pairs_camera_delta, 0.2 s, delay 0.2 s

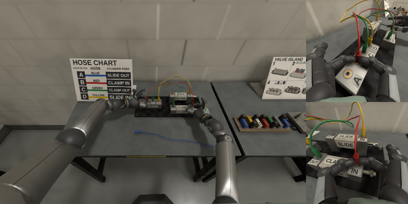R 259 18 855, -26 -48 84, 96 -21 18, 6, tips 0 -14 129, 23 77 145, 0 10 132, -23 78 145. L -36 -18 891, 82 -15 55, 51 65 -57, 6, tips 0 14 129, 23 -77 145, 0 -10 131, -23 -89 140. Base. Camera 721, 0 -66 -75

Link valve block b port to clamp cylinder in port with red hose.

R: position x=+0 y=+8 z=+9 rotation rx=-0.5 ry=-0.1 rz=+0.2 grip=-6 thumb thumb_x=+0 thumb_y=+15 thumb_z=-11 index index_x=+0 index_y=+0 index_z=+0 middle middle_x=+0 middle_y=-24 middle_z=-16 ring ring_x=+0 ring_y=+0 ring_z=+0 | L: position x=+0 y=+6 z=+6 rotation rx=-0.5 ry=-0.3 rz=+0.2 grip=-6 thumb thumb_x=+0 thumb_y=-15 thumb_z=-10 index index_x=+0 index_y=+0 index_z=+0 middle middle_x=+0 middle_y=+24 middle_z=-17 ring ring_x=+0 ring_y=+0 ring_z=-1 | base forward=+0 left=+0 turn_left=+0.0
